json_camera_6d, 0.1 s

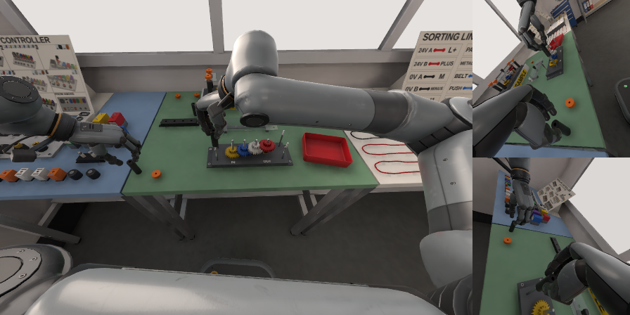R -64 -71 437, -2 63 78, -75 -52 41, 11, tips 16 33 123, 25 60 125, 6 61 124, -14 43 56. L -328 4 470, 0 62 79, -87 39 -30, 25, tips 17 -26 124, 25 -67 125, 6 -68 125, -13 -40 66. Base. Camera 1245, 0 -62 -78
{"right": {"position": [-0.064, -0.071, 0.437], "rotation": [-0.663, 0.574, -0.481, -0.748, -0.524, 0.407], "gripper": 0.011, "thumb": [0.016, 0.033, 0.123], "index": [0.025, 0.060, 0.125], "middle": [0.006, 0.061, 0.124], "ring": [-0.014, 0.043, 0.056]}, "left": {"position": [-0.328, 0.004, 0.470], "rotation": [0.493, 0.681, -0.541, -0.870, 0.390, -0.302], "gripper": 0.025, "thumb": [0.017, -0.026, 0.124], "index": [0.025, -0.067, 0.125], "middle": [0.006, -0.068, 0.125], "ring": [-0.013, -0.040, 0.066]}, "base": [0.000, 0.000, 0.000]}

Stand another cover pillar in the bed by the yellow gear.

{"right": {"position": [-0.064, -0.068, 0.440], "rotation": [-0.663, 0.574, -0.481, -0.749, -0.524, 0.407], "gripper": 0.000, "thumb": [0.017, 0.041, 0.121], "index": [0.025, 0.055, 0.123], "middle": [0.006, 0.056, 0.122], "ring": [-0.013, 0.042, 0.057]}, "left": {"position": [-0.329, 0.013, 0.482], "rotation": [0.494, 0.683, -0.538, -0.869, 0.391, -0.302], "gripper": 0.024, "thumb": [0.017, -0.027, 0.124], "index": [0.025, -0.067, 0.125], "middle": [0.006, -0.068, 0.125], "ring": [-0.013, -0.040, 0.066]}, "base": [0.000, 0.000, 0.000]}
